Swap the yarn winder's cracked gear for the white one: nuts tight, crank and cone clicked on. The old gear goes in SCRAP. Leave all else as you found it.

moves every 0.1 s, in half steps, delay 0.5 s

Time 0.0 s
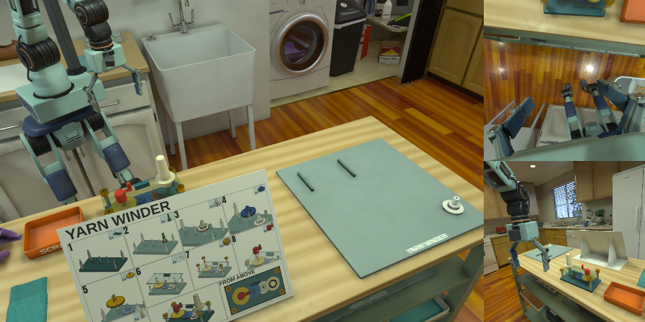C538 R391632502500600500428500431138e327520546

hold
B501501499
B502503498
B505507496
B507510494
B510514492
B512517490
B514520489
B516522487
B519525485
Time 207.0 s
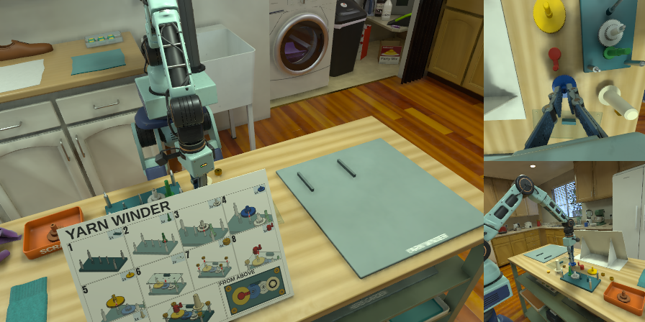C538 R461670424500600500444500583013e442545490

R415458518502508501500
R408478520502508501500
R404490521500506500500
R402500518500506500500
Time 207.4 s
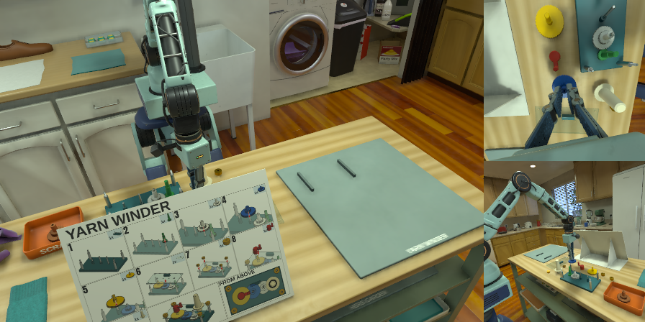C538 R459661424500600499446501584013e440540494

R403506517500506500500
R409514516502506501500
R420522515502506501500
R447526509499504502500
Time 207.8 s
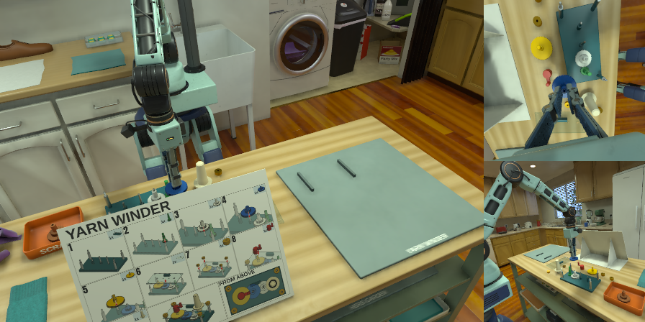C538 R441651428500600500451500587013e432533501

R477526506499502502500
R498518501
R500510500
R500504500
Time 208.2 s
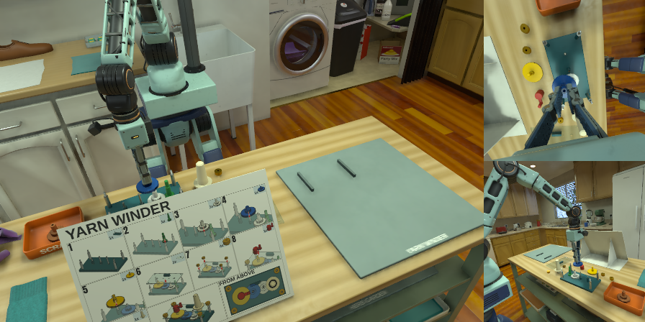C538 R421652432501600500454501589013e425531504

hold
hold
hold
R502504499
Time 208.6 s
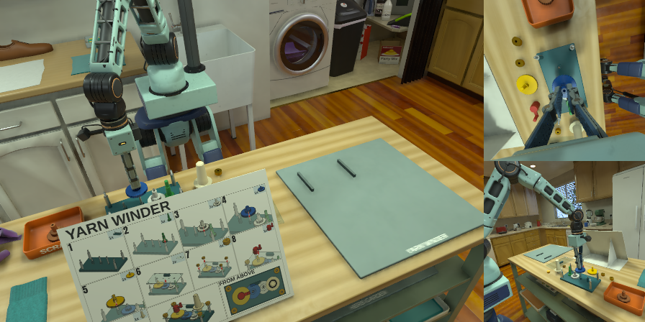C538 R414658434500600500456500590013e422532502

R503508497
R503514497
R502516499
hold
R500504500
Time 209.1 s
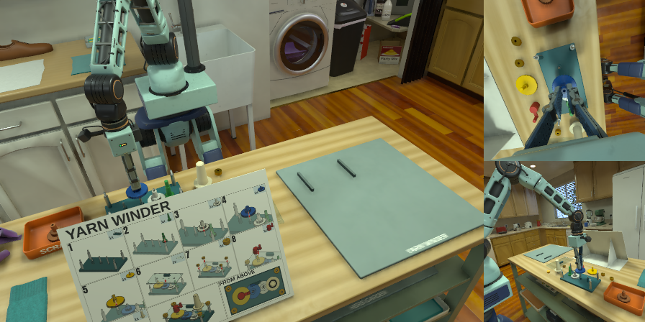C538 R414658434500600500456500590013e422533501

hold
hold
R500512500
R500524500
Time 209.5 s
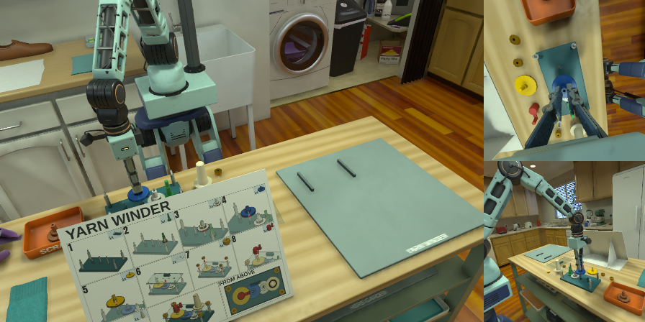C538 R414661433500600500456500590013e423534500

R500530500
R500532500
R500528500
R498520499
hold
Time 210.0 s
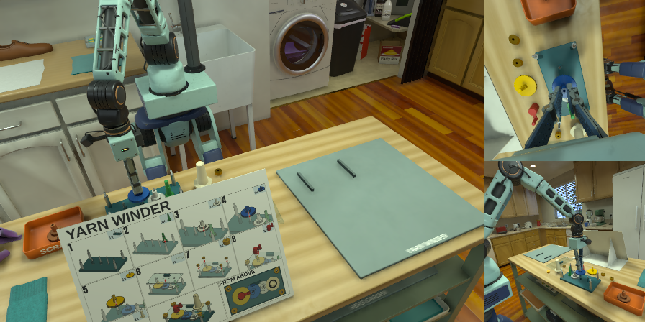C538 R414662433500600500456500590013e423534499

hold
R500502500500500500514
hold
hold
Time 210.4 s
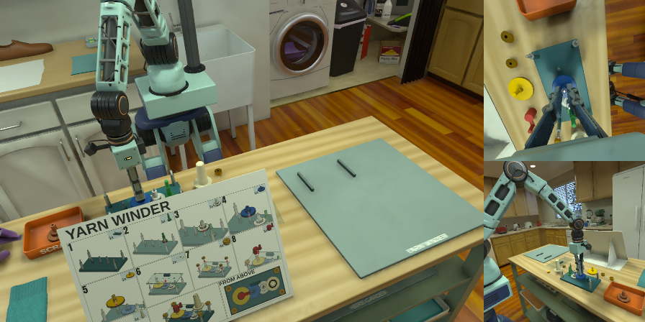C538 R414669433500600500456500590013e423537495

hold
R500496500
R500480500
R499462496
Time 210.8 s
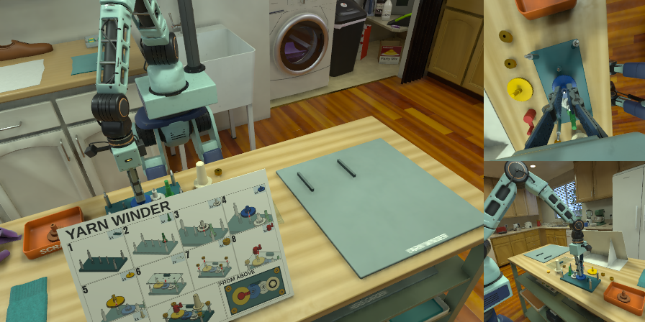C538 R414670433500600500456500590013e423537495

R505446483
R511440464500498500507
R521460439
R528488421500498500500e503536457
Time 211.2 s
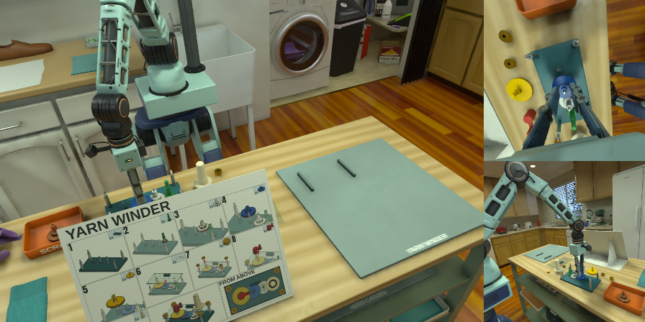C538 R414670433500600500456500590027e423537495

R531508411
R529516413500496500500
R525526424
R521536439
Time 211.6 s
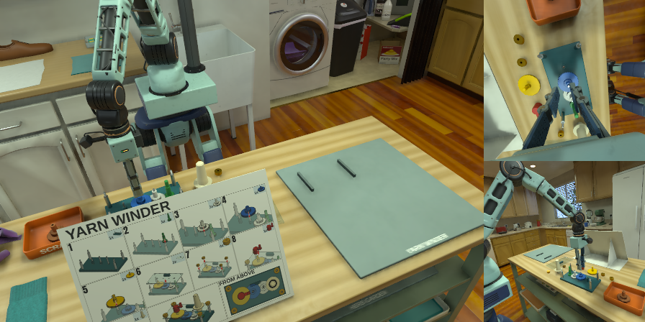C538 R415659429500600499456501590027e423535498

R513536464498498499500
R506528487
R502518499
R501512502
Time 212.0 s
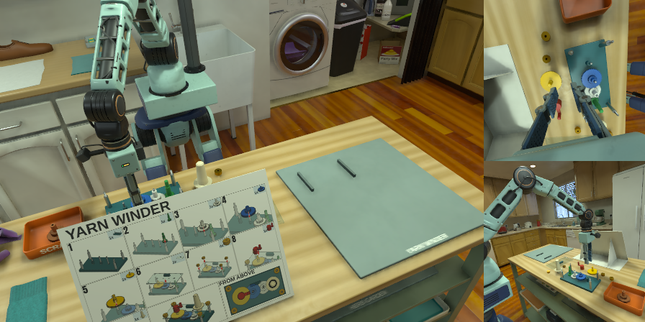C538 R421659411500600500454500589034e425545487

hold
R500500500
hold
hold
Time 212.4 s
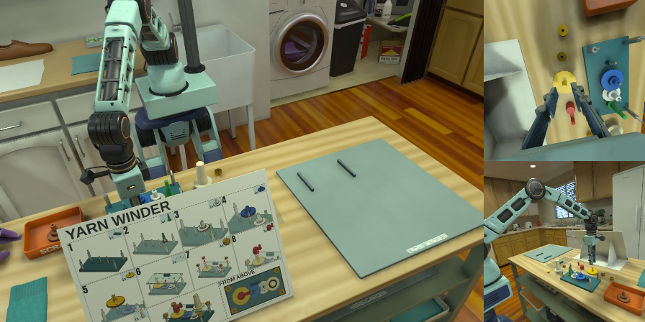C538 R424666402500600500453500588034e426554479

R500516500
R502532501
R502540501
R502540501
R501534502
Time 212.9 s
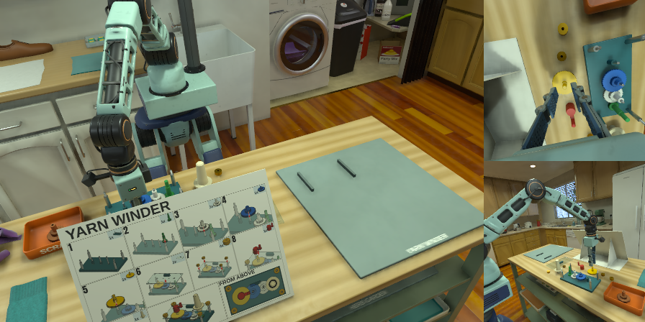C538 R425667403500600500453500588034e426554479

R500524500
R500512500
R500502500
hold
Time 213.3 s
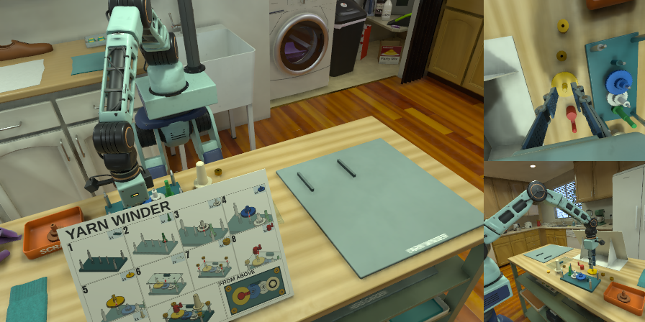C538 R425673403500600500453500588034e426557478

R500498500500500500475
R500500500
hold
hold
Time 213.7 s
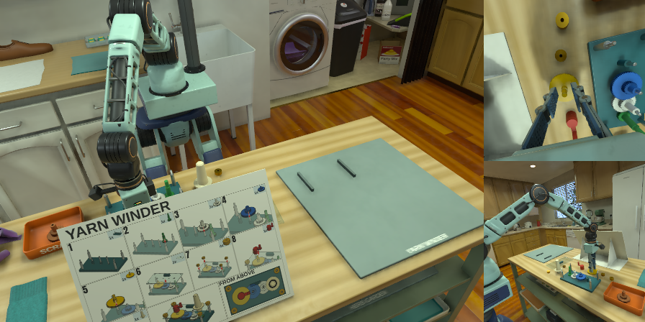C538 R425678403500600500453500588034e427559476

hold
hold
R500498500
R500486500
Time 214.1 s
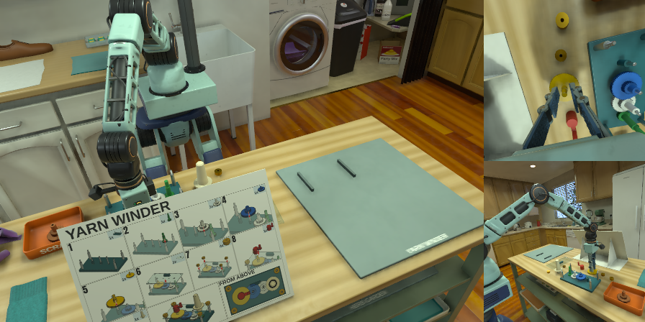C538 R425678403500600500453500588022e427559476

R502474499
R502470501
R500476500
R500486500
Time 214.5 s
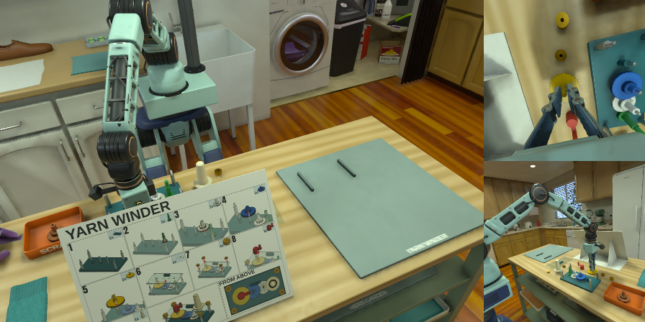C538 R425678403500600500453500588014e426559476

hold
R500500500
hold
R497498503
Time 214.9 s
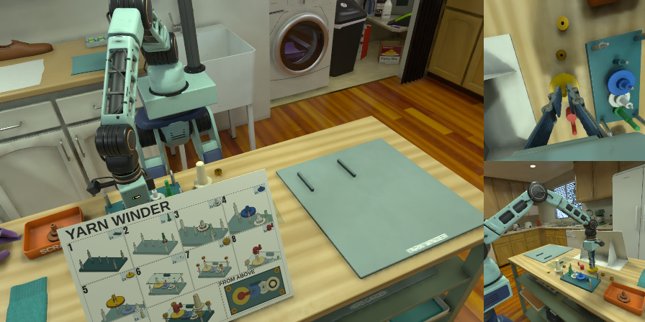C538 R425673403500600500453500588014e427557477

R487490515
R474480532500502500500
R458468548
R445460563500504500500
R437456569
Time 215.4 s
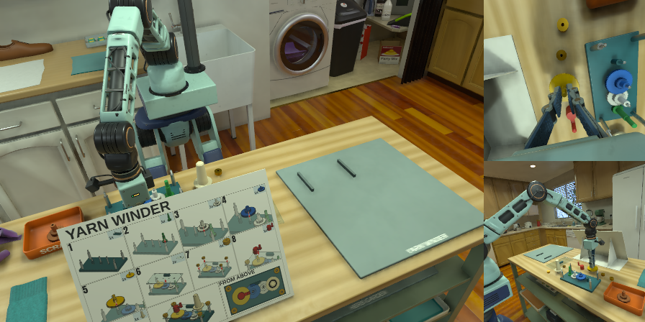C538 R425672403500600500453500588014e427556478

R437458569502504501500
R443472564
R452490554
R472510531
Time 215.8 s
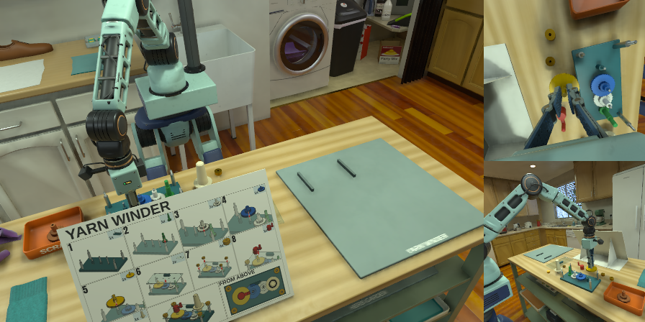C538 R418667411500600499454501589014e424549483

R491522510502502501500
R500522500
R500510500
R500502500
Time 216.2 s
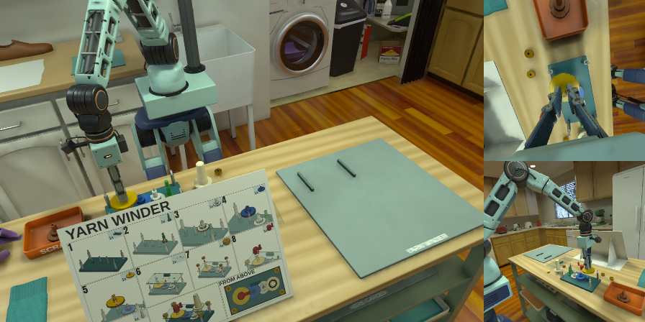C538 R406660426500600499456501590014e419538495

hold
hold
R500504500
R500508500
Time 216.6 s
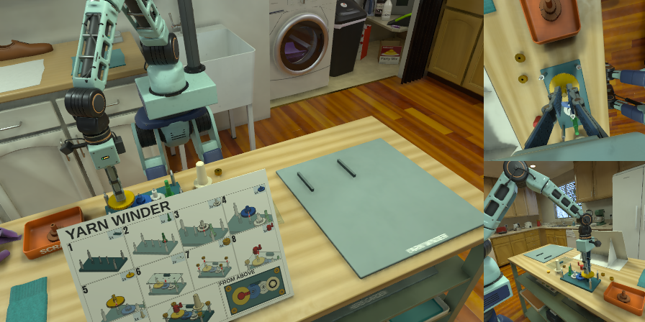C538 R403663428500600500456500590014e418538495

R500512500
R501514498
hold
R498504499
hold
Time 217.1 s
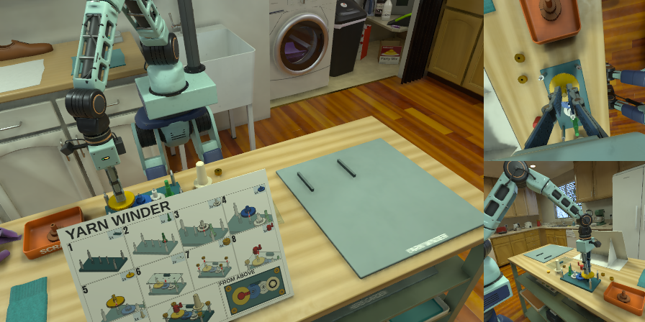C538 R403664428500600500456500590014e418538495

hold
R498506499
R498514499
R498516499
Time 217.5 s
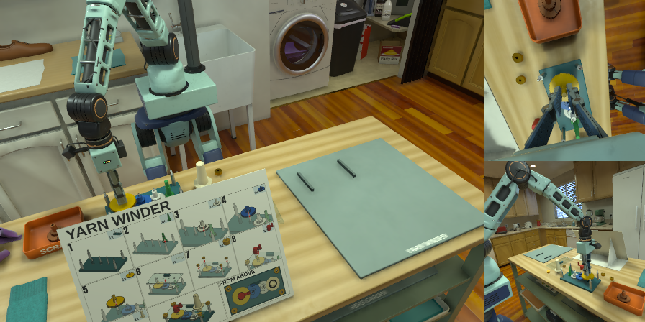C538 R403666428500600500456500590014e418539493

R498512501
R498506501
hold
hold
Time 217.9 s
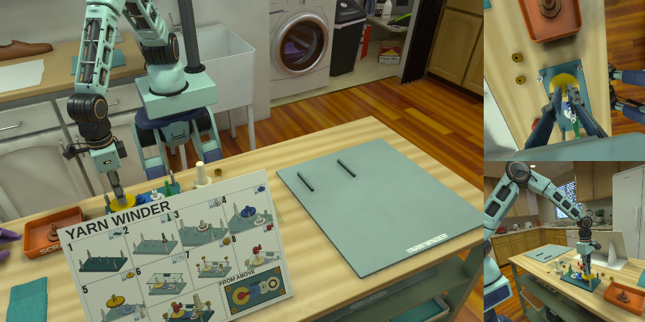C538 R403667428500600500456500590014e417539493

R498502499500500500515
R498502499500500500514
hold
R500500500
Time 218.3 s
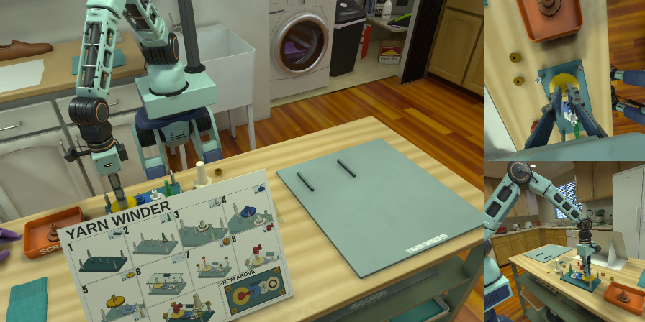C538 R403669428500600500456500590014e417540492

R500488500
R500466500
R506440500500496500500
R514420502500490500500
R538428505500480500500
